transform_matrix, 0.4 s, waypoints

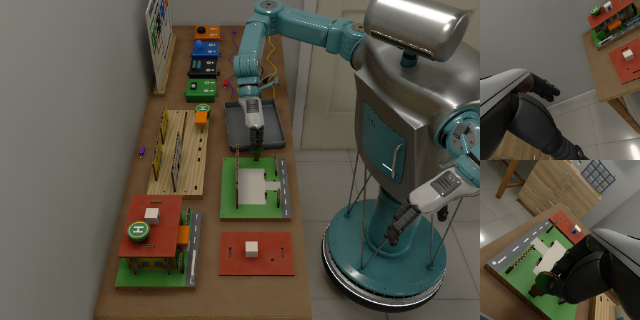R 499 -141 85, 2 10 -99, 33 94 10, 1, tips 15 37 124, 21 53 125, 4 53 126. L 412 391 292, 0 0 -100, -100 0 0, 96, tips 15 12 123, 21 -106 124, 4 -106 125. Base. Camera 915 749 981, -27 -66 -70, -92 38 -1
right matrix: -0.945 0.327 0.021 0.499 0.328 0.939 0.102 -0.141 0.014 0.103 -0.995 0.085; gripper: 0.001; thumb: 0.015 0.037 0.124; index: 0.021 0.053 0.125; middle: 0.004 0.053 0.126
left matrix: 0.000 -1.000 0.000 0.412 -1.000 0.000 0.000 0.391 0.000 0.000 -1.000 0.292; gripper: 0.096; thumb: 0.015 0.012 0.123; index: 0.021 -0.106 0.124; middle: 0.004 -0.106 0.125
base: 0.000 0.000 0.000

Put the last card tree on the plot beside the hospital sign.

right matrix: -0.942 0.333 0.045 0.499 0.336 0.935 0.111 -0.142 -0.005 0.120 -0.993 0.082; gripper: 0.000; thumb: 0.017 0.052 0.119; index: 0.020 0.044 0.122; middle: 0.004 0.047 0.123
left matrix: 0.001 -1.000 0.000 0.412 -1.000 -0.001 0.000 0.390 0.000 0.000 -1.000 0.292
